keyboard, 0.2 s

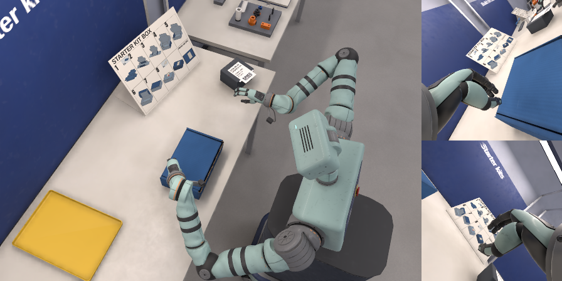R 128 1207 936, -66 65 38, -65 -74 15, 35, tips 13 16 104, 18 64 105, 4 63 105. L -132 1196 587, -9 95 29, 37 31 -88, 8, tips 12 -29 105, 17 -50 105, 4 -50 105. Base. Camera 2137, 0 86 51, 100 0 0

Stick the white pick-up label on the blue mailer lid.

R> d26 f11 w25 i1 e5 j5 x1 L> r1
